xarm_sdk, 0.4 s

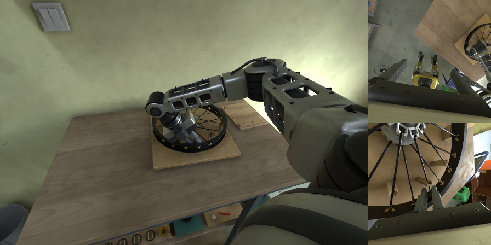R 398 -349 78, -34 -48 -81, -46 -67 59, 12. L 401 48 510, 0 0 -100, 0 -100 0, 110. Base. Head -39 39. Camera 107 -54 506, 60 -49 -63, -63 -77 0
right.set_servo_cartesian([398.2, -348.9, 78.0, 144.1, 0.2, -34.7])
right.set_gripper_position(96)
left.set_servo_cartesian([400.8, 48.2, 509.9, 180.0, 0.0, 0.1])
left.set_gripper_position(850)
base.move(0.0, 0.0, 0.0)
head.move(-39.3, 39.0)

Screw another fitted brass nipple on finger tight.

right.set_servo_cartesian([397.7, -349.4, 78.1, 149.4, 1.2, -33.8])
right.set_gripper_position(3)
left.set_servo_cartesian([400.5, 47.9, 509.8, 180.0, 0.0, 0.1])
head.move(-39.2, 39.0)
